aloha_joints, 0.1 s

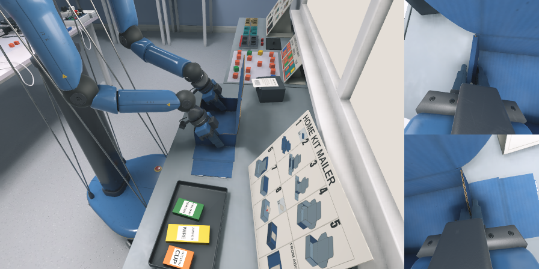R joints -24 -2 81 -15 -50 28, 496 -77 20, 53 3 -85, 4 -100 0, 7. L joints -21 -6 86 -28 -57 30, 479 157 32, 52 23 -82, 5 -97 -24, 25. Torso joints 755. Base. Camera 584 -740 675, -17 72 -67, 98 19 -4
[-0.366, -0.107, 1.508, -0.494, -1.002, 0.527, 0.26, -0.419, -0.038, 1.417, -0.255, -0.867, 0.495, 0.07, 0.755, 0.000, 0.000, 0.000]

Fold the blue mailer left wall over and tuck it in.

[-0.367, -0.101, 1.498, -0.500, -1.009, 0.528, 0.25, -0.418, -0.026, 1.363, -0.269, -0.836, 0.512, 0.00, 0.754, 0.000, 0.000, 0.000]
